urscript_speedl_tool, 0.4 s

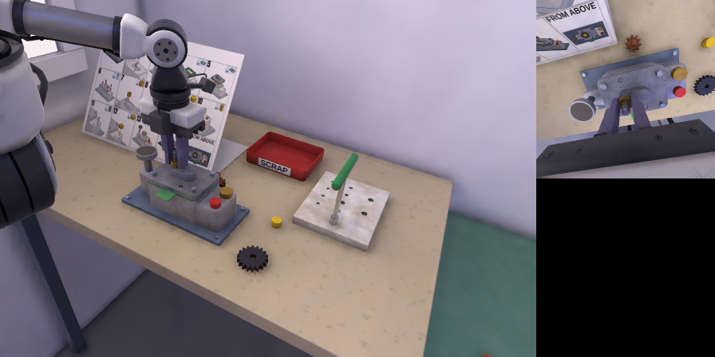R -153 400 609, 0 100 0, 89 0 -46, 21. Base. Camera 517, 4 58 81, 100 -7 0

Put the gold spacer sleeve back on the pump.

speedl(in_tool([0.000, 0.000, 0.000, 0.00, 0.00, 0.00]), a=5)
rq_move(176)
set_base([0.000, 0.000, 0.000])
